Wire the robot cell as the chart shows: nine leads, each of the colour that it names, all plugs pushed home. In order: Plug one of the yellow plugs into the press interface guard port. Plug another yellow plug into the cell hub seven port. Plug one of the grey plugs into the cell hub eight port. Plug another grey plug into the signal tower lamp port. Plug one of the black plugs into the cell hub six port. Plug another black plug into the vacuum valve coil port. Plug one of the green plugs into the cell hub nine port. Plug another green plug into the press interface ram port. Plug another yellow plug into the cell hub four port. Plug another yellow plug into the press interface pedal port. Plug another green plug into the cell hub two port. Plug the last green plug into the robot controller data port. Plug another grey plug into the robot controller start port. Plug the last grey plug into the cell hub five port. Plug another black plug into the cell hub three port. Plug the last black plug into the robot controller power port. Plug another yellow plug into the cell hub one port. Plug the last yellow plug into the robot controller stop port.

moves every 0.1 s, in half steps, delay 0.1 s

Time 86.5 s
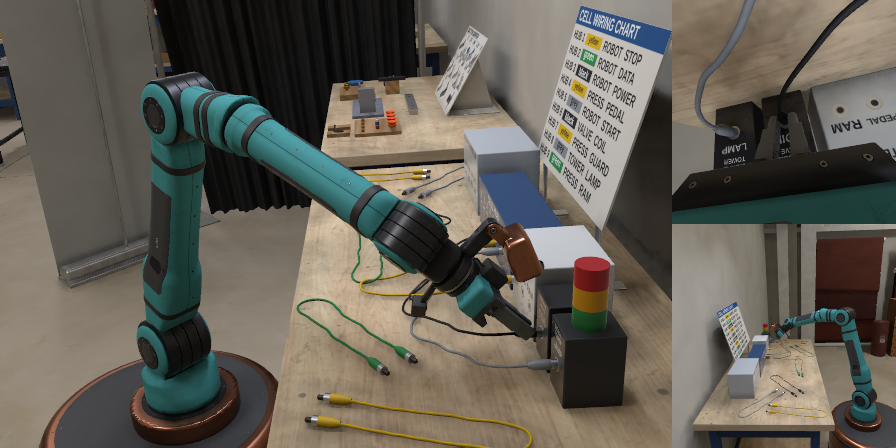C522 R560638477571570500502499600013

hold
hold
R498494500
R488480500
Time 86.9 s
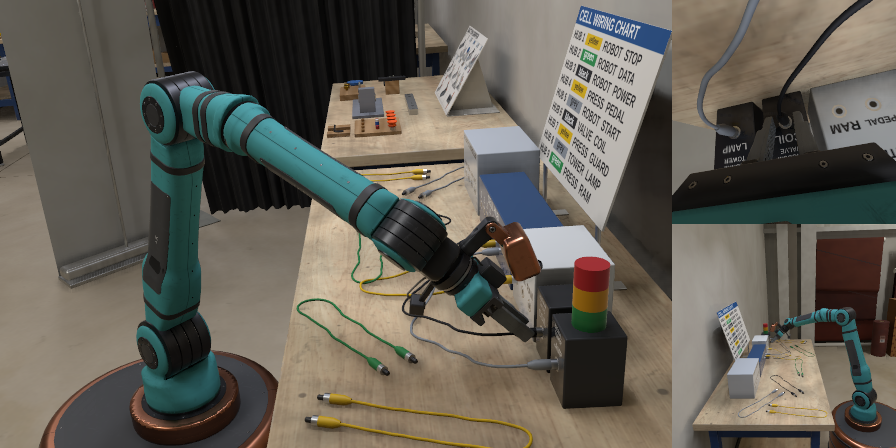C522 R560638478571571499502500600026

R472462501500502500500
R446448505500512500500
R426442512500522500500
R417448519500534500500
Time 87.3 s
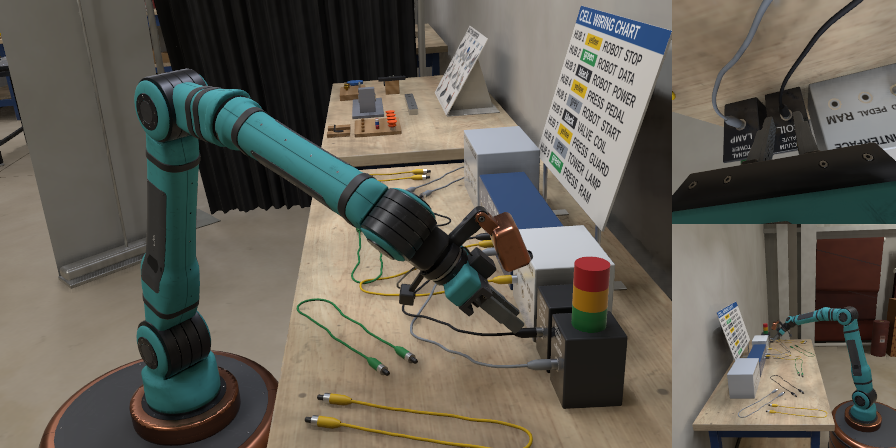C522 R554633478571571497505499600026

R417460522498540500500
R420472524498544500500
R421478523498546502500
R422482524499546502500
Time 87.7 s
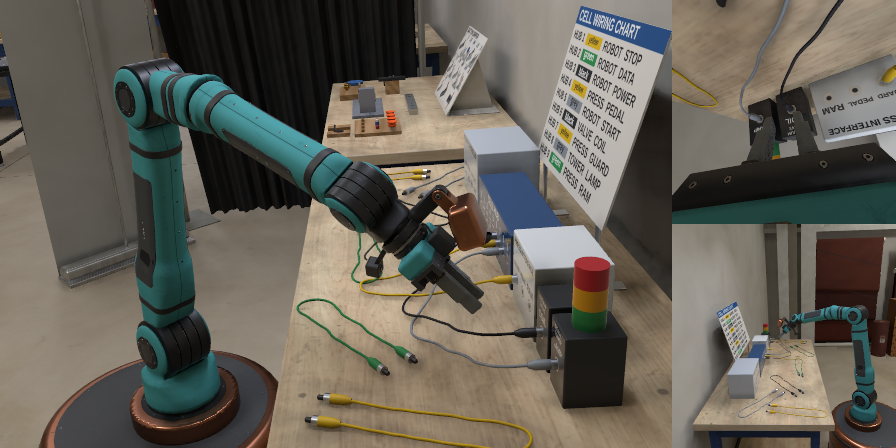C522 R542627480569571483525500597026

R424488525498546501500
R428496525498546501500
R432504524498546501500
R436510521498544501500
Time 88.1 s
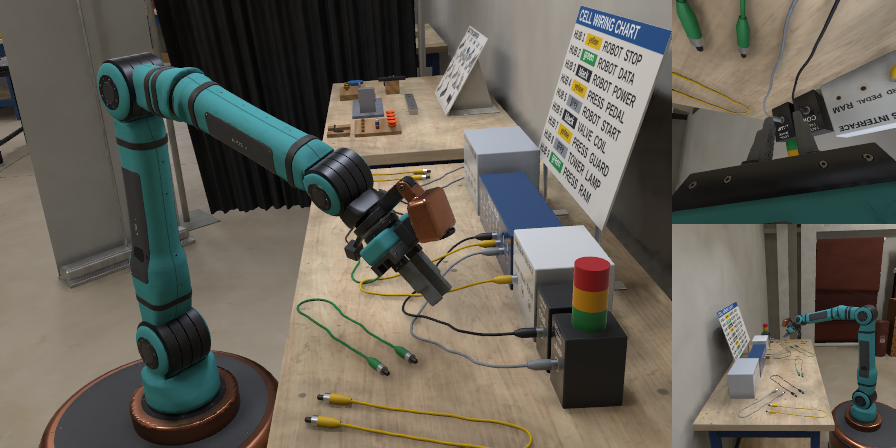C522 R528625485560571463552500585026

R438512519500544500500
R439512519500546500500
R439514521500546500500
R445526515497542500500
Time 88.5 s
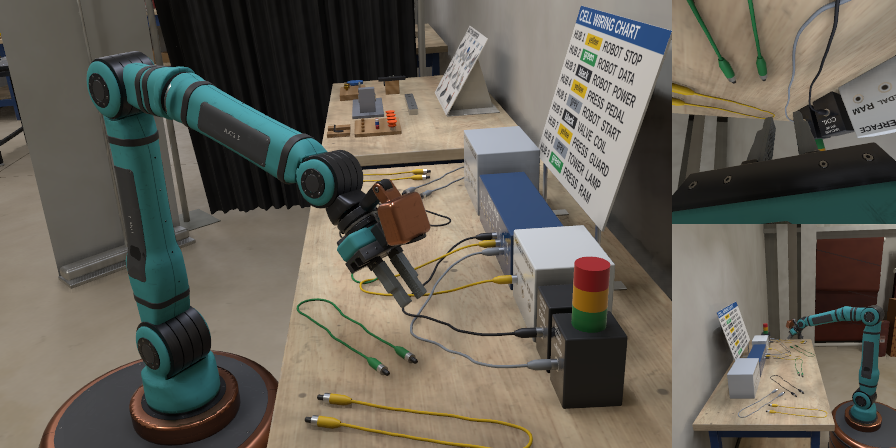C522 R518628488548571449572500569026

R457538510497534500500
R475546503500522500500
R490546500
R498532499
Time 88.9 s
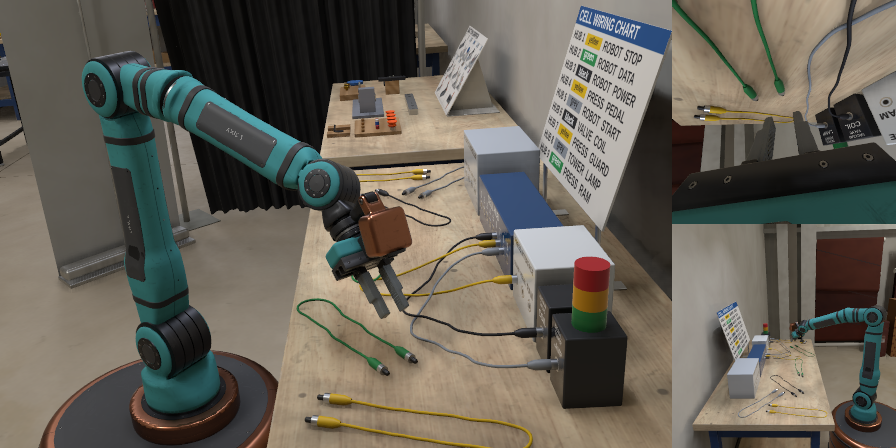C522 R512634489538571441584500555026

hold
hold
hold
R499504497500500500505
R503514492
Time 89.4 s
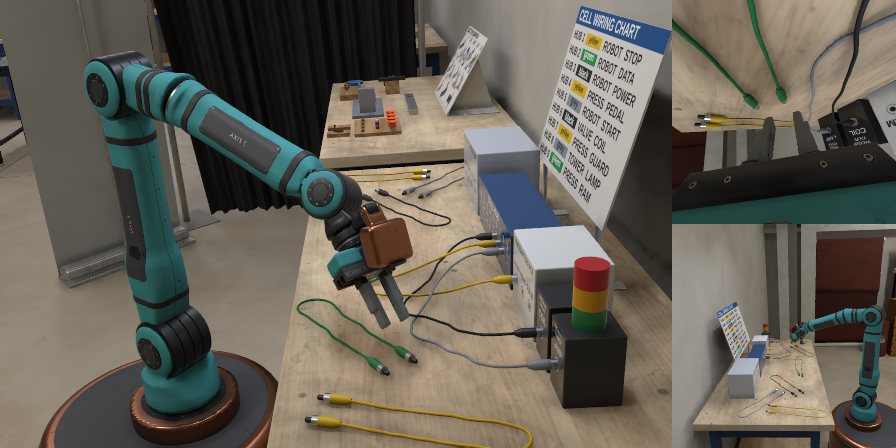C522 R512638489538571441584500554026

R505526489500498500497
R507536485
R507542485
R506544487498498499500
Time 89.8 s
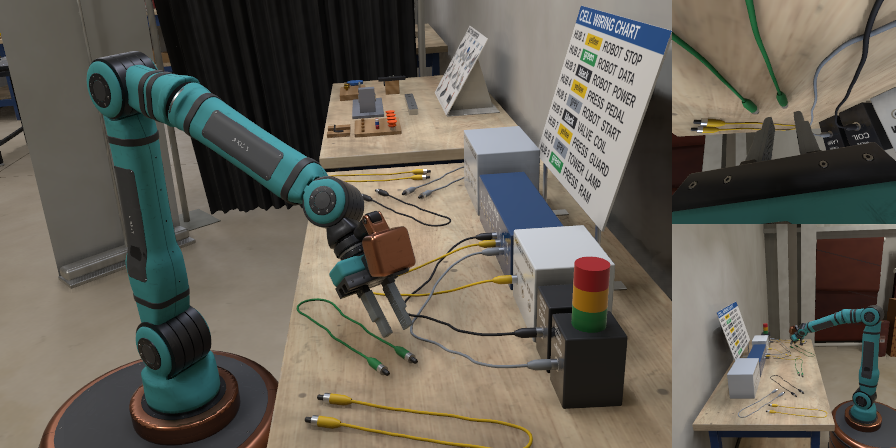C522 R513642487538571441584500555028

R505536492
R502524497
R500514500
hold
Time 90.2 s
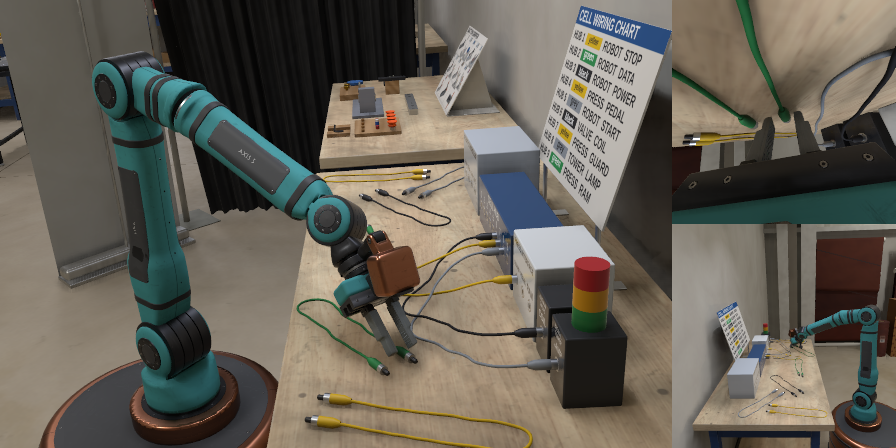C522 R514648485539570441583500555028

hold
hold
hold
R499496502500500500472
hold
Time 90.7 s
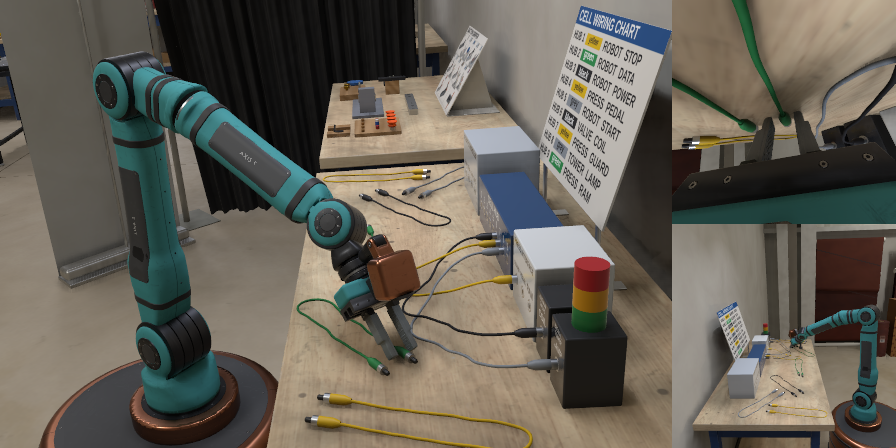C522 R514649485539570441583500555028

hold
hold
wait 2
R499480502
R499460504
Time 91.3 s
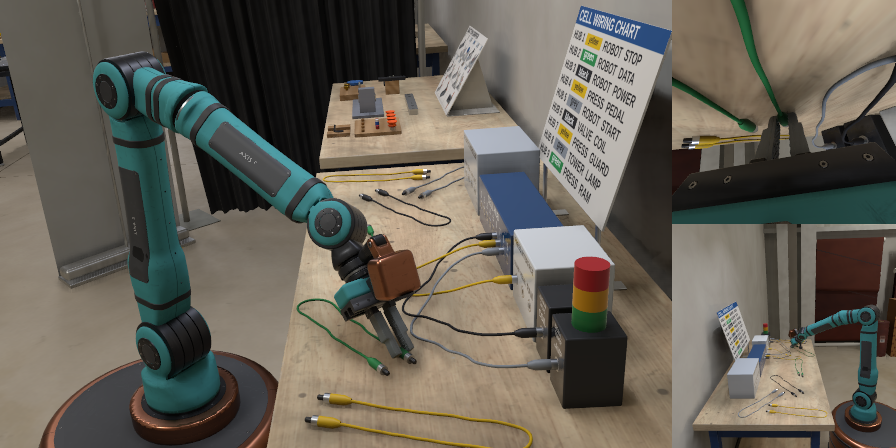C522 R514649485539571441583500555013

R507436519501494498500
R516424537501486498500
R531430562501474498500
R543446581500466500500
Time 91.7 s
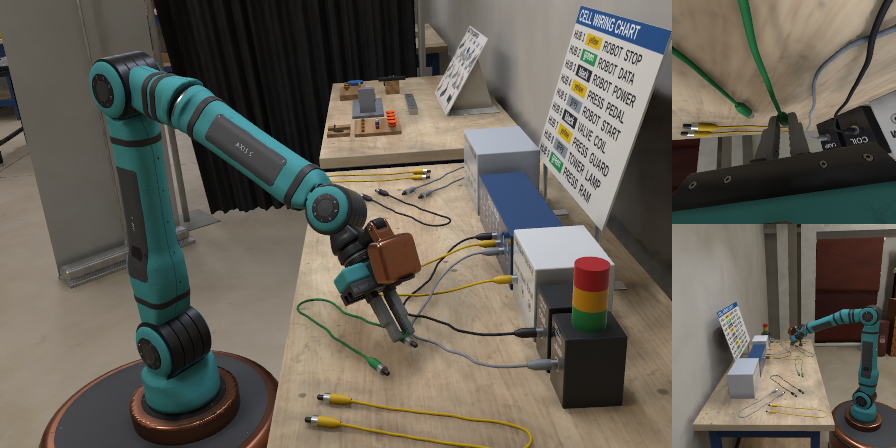C522 R515641487541571442582500558013

R553464596500460500500
R557472600501458498500
R559474603501456499500
R562476601501456499500
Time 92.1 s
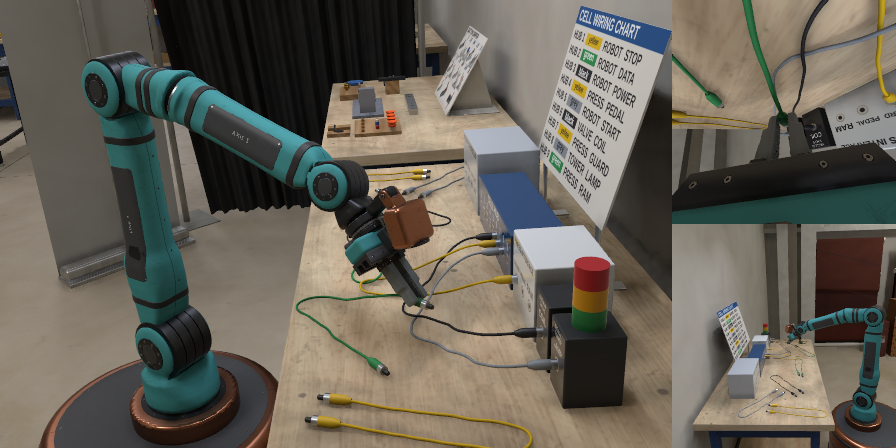C522 R523634501551571452568500573013

R560482598502456499500
R558488594502456499500
R554494589502456499500
R551500584501456497500
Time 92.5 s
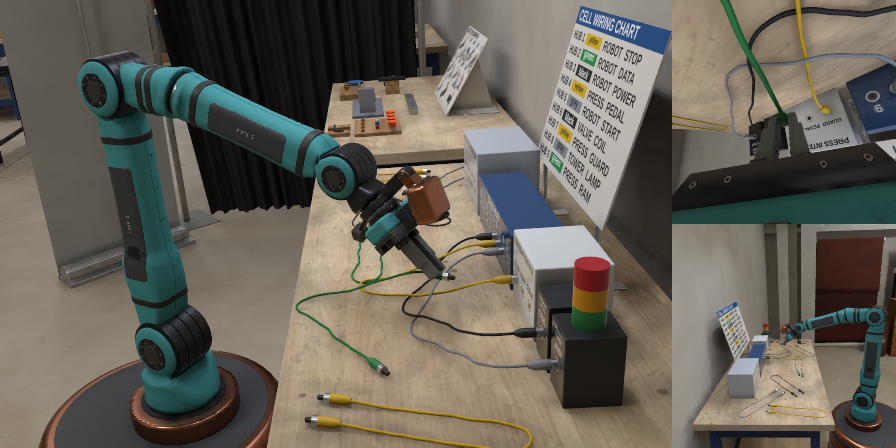C522 R532631516561571464551500586013

R547502582501454497500
R547504580502454499500
R547506581502456499500
R551514580502458500500
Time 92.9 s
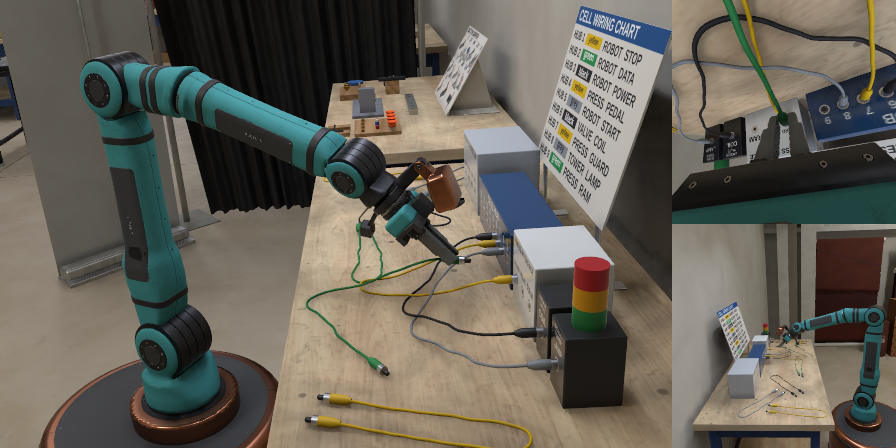C522 R542631531569571483524500597013

R552526563500468498500
R554538544500478498500
R550536522500488498500
R543522510
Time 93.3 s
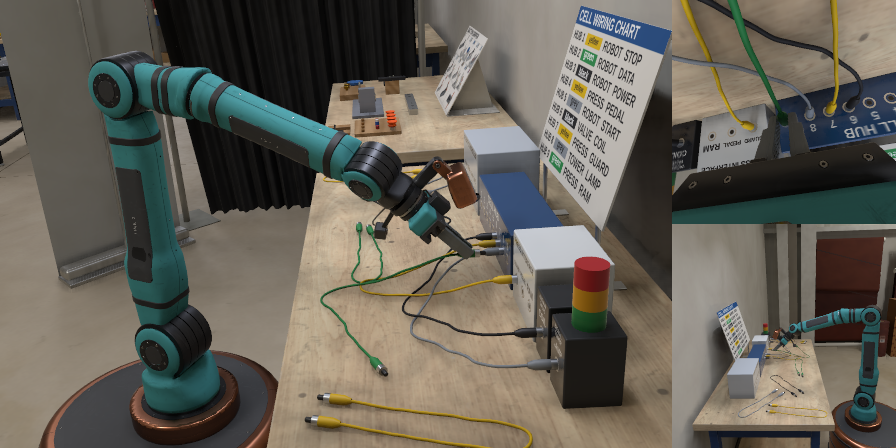C522 R549634542571571496506500600013

R526508503
hold
hold
R500498502
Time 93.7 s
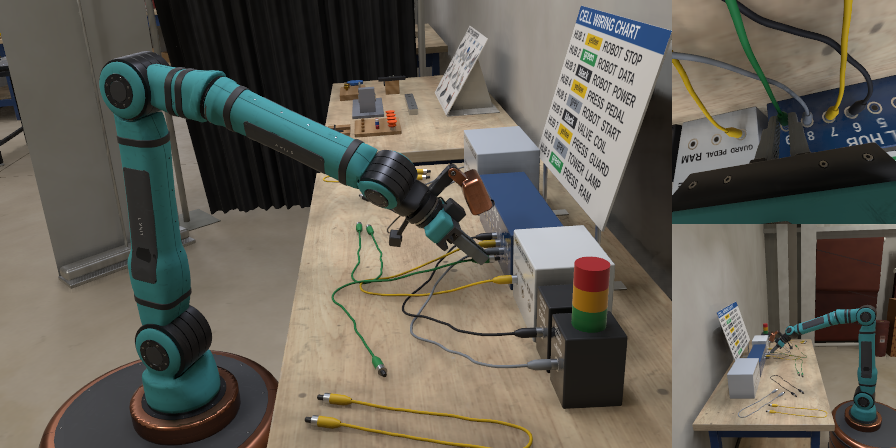C522 R556639543571570499502500600013

hold
hold
hold
R502498500
R506498498
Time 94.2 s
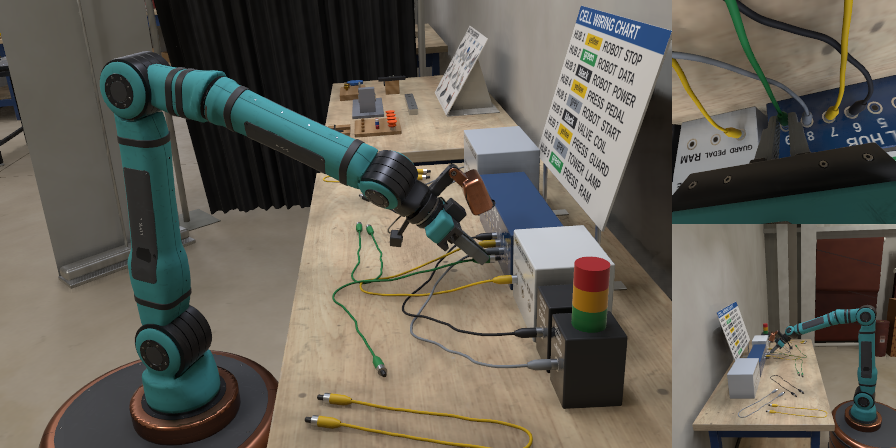C522 R556639544571570499502500600013

R510498496
R512498498
R510496500
R510496502
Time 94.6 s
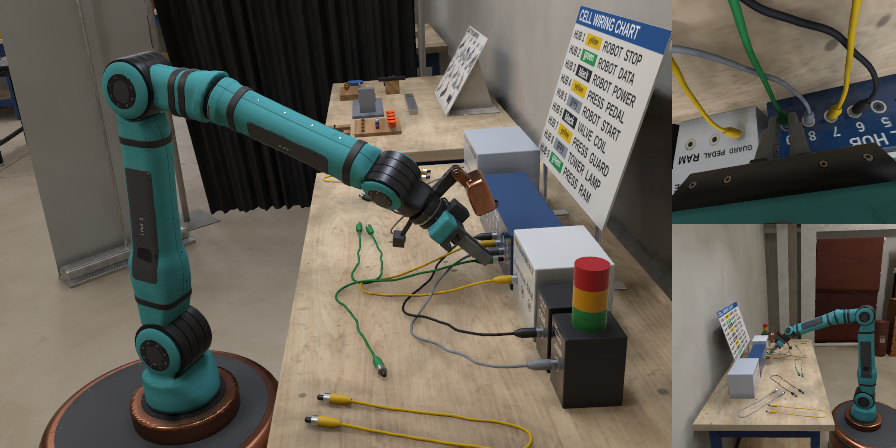C522 R558639543571570499502500600013

R510496502
R512496502
R512498502
R512498502
